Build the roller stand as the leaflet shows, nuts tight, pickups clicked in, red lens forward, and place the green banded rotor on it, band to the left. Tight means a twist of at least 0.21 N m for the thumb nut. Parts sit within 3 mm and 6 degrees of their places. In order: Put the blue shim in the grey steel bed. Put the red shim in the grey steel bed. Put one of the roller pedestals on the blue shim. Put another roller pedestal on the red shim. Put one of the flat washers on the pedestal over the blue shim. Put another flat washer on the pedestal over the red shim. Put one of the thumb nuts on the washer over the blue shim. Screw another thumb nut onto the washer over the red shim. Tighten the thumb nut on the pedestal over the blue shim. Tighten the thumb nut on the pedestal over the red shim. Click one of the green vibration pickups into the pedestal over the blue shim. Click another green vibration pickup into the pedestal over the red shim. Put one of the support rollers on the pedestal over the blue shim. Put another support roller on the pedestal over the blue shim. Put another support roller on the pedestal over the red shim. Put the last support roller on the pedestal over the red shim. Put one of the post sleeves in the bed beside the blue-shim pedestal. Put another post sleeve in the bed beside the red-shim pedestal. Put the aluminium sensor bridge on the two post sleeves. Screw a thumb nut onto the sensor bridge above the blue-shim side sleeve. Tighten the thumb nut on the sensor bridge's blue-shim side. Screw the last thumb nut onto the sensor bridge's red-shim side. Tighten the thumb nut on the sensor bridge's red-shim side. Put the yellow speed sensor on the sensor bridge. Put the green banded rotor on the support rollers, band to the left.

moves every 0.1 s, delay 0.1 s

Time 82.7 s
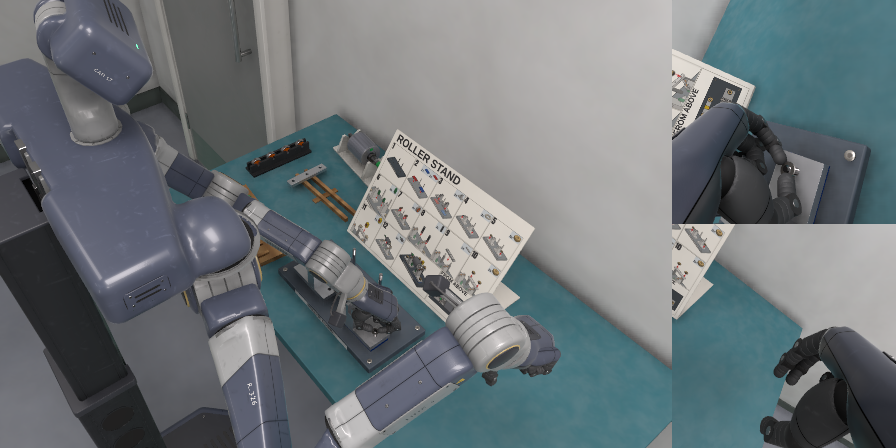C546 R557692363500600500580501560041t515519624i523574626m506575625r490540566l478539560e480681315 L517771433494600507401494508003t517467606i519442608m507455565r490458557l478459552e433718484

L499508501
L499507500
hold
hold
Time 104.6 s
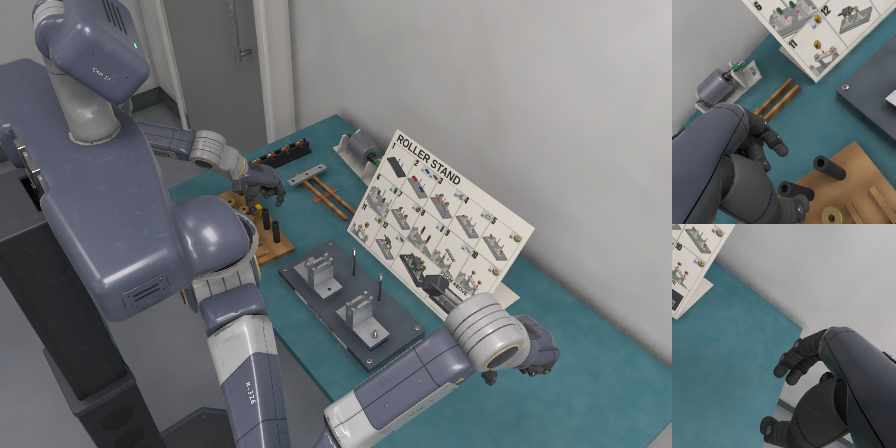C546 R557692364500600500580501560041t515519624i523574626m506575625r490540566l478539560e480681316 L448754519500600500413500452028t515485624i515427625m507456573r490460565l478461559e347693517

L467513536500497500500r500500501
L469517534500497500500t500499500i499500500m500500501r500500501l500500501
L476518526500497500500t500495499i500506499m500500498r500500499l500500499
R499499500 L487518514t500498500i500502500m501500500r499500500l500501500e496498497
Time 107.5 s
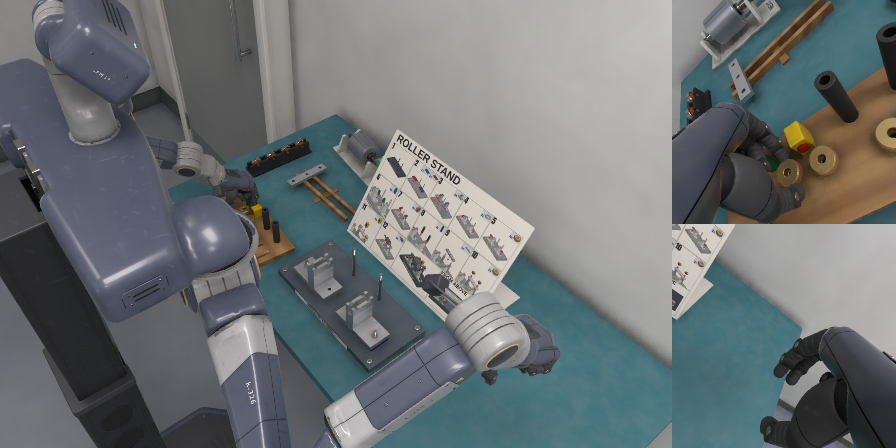C546 R557691364500600500580501560041t515519624i523574626m506575625r490540566l478539560e481681316 L435775534500600500416500446013t515473625i515433625m506456574r490460566l478461560e340694510

Lt501489497i501508498l501500497
Lm500500497r500500497
Lm500500497r500500497l501500497
Lt500495499i501505499m500500497r500500497
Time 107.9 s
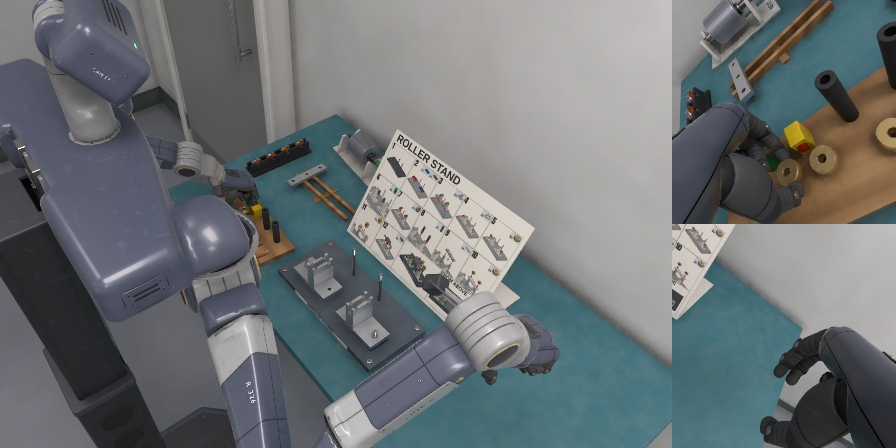C546 R557691364500600499580501560041t515519624i523574626m506575625r490540566l478539560e481681316 L435775534500600500416500446011t516470624i515433625m506456570r490460562l479461556e340694510

Lt499497499i500504499m500500497r500500497l500500498
Lm500500497r500499498l500499498
Lt500496499l500499499
L499496500r500498499
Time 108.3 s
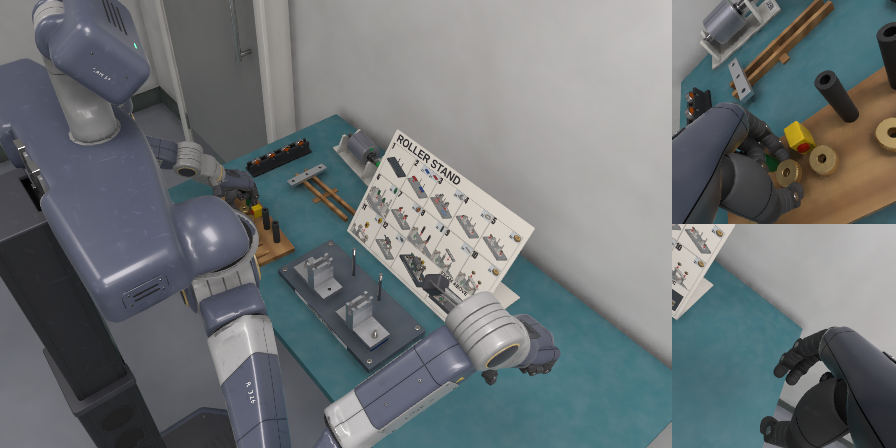C546 R557691364500600499580501560041t515519624i523574626m506575625r490540566l478539560e481681316 L435775534500600500416500446012t515471624i515433625m506456566r490460560l479460554e340694510

L499489500
L499483500
L499482499
L499486499
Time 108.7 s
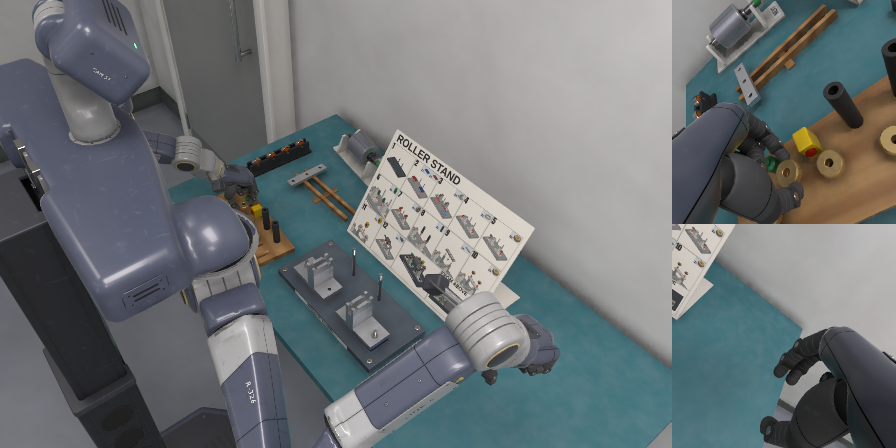C546 R557691364500600499580501560041t515519624i523574626m506575625r490540566l478539560e481681316 L435769534500600500415500447012t515471624i515433625m507456566r490458559l479460554e339690512

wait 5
L499499499
hold
hold
hold
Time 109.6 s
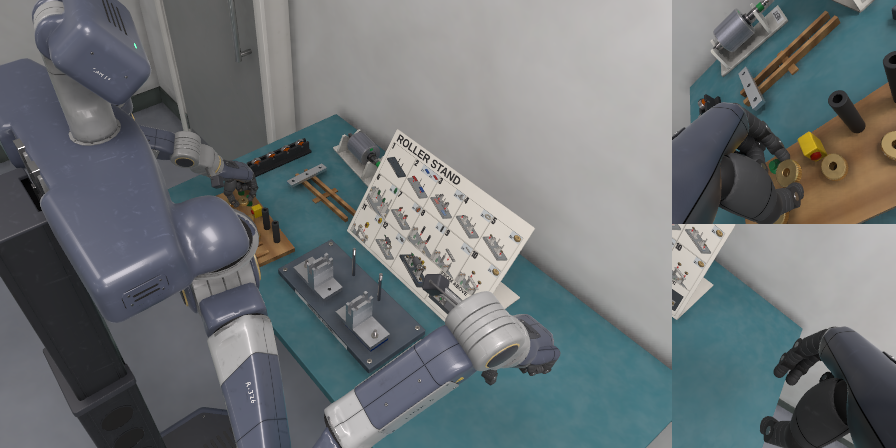C546 R557691364500600499580501560041t515519624i523574626m506575625r490540566l478539560e481681316 L435768534500600500416500446012t515471624i515433625m507456566r490458559l479460554e339690512

L501491497
L504481494500501500500
L508469489500502500500e501485510
L512462482500503500500e504484513
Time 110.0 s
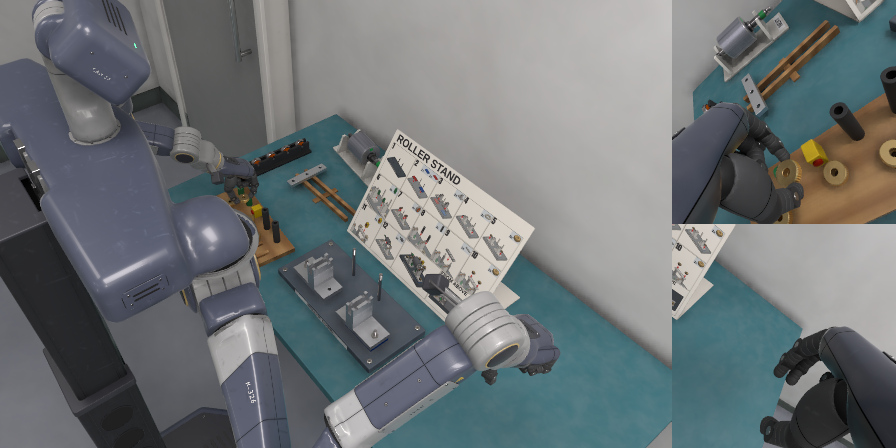C546 R557691364500600499580501560041t515519624i523574626m506575625r490540566l478539560e481681316 L438758530500600500414500448012t515471624i515433625m507456566r490458559l479460554e339686514

L519463474500505500500
L526470467500506500500
L530482462500507500500t501496499m500500501
L532492459500508500500
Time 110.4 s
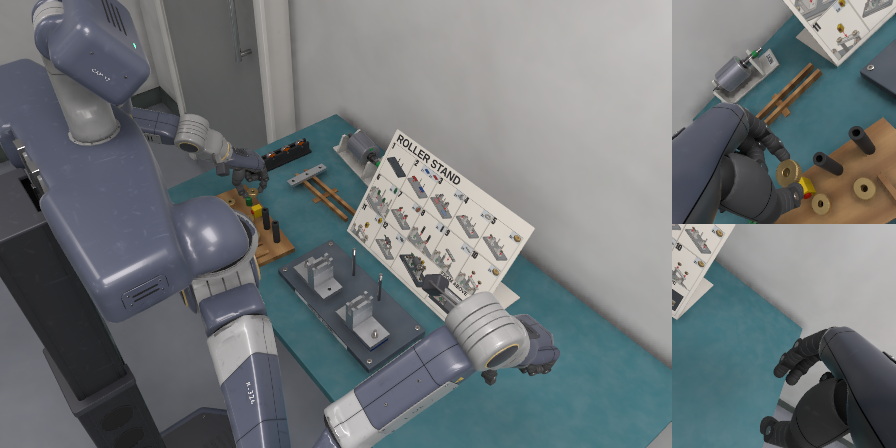C546 R557691364500600499580501560041t515519624i523574626m506575625r490540566l478539560e481681316 L449747515500600500410500457012t515471624i515433625m507456567r490458559l479460554e347688520

L533497458500508500500
L534499457500508500500e547526512
L533500457500508499500e550524509
L533499458500508499500e552523505
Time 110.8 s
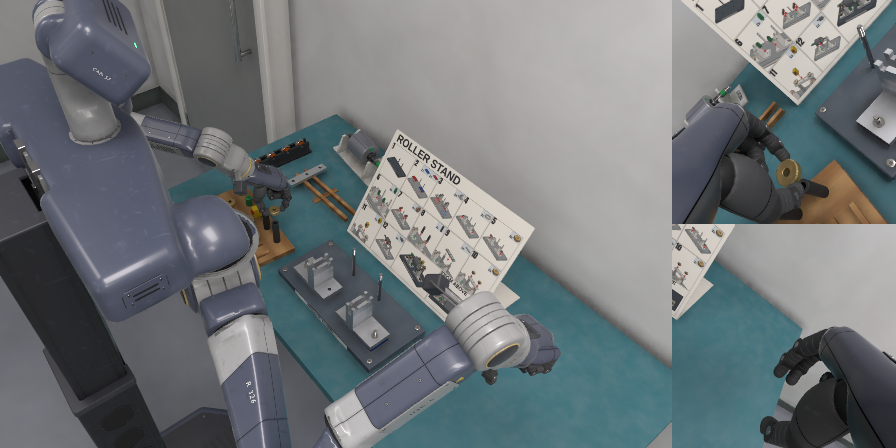C546 R557691364500600499580501560041t515519624i523574626m506575625r490540566l478539560e480681316 L462747499500600500406500466012t516471624i515432625m507456567r490458559l479460554e366699525

L533499458500508500500e554522500
L533499458500507500500e556519496
L533500457500507499500e555516492
L533500457500508499500e554512489
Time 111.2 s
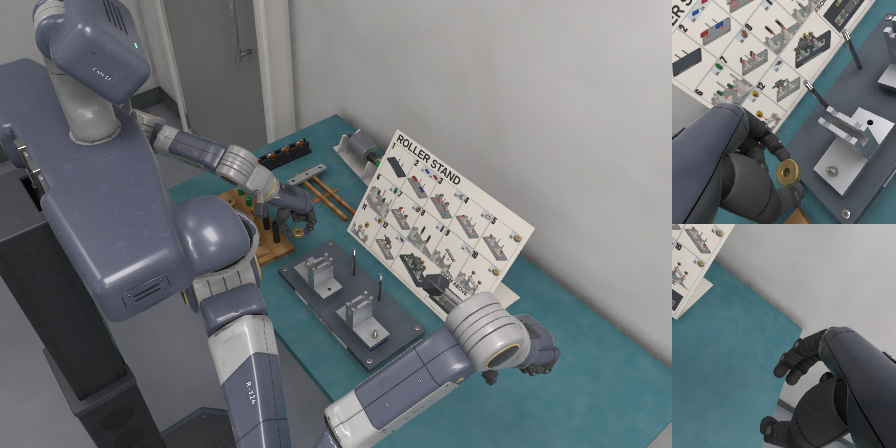C546 R557691364500600499580501560041t515519624i523574626m506575625r490540566l478539560e480681316 L479747478500600500402500479012t516471624i515432625m507456567r490458559l479460554e390707524

L533499457500508499500e553508487
L533499457500508499500t500495499i501505499e552504484
L533499458500508499500t500494499i501506499m500499499l500499499e551500482
L532499458500508499500t500493499i501508499m500499498r499499498e549496481
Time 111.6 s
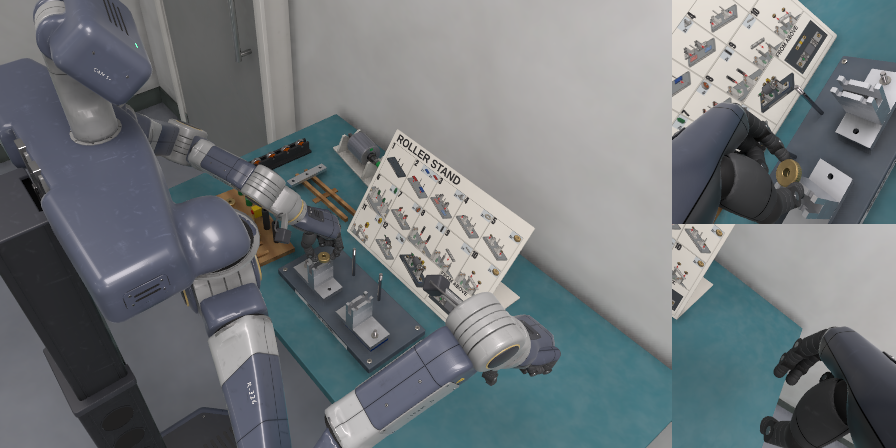C546 R557692363500600499580501560041t515519624i523574626m506575625r490540566l478539560e480681316 L494747459500600501400500490012t515471624i515433625m507456566r490458559l479459553e414709517

L533499458500508499500t501492498i501509498m500500497l500499498e547493479
L533499458499508499500t501491498i501510498m500500497r500499498e544491476
L533501459499508499500t501490497i501510497e541490474
L532506460500508499500t501489497i502511497m500499499e537490473
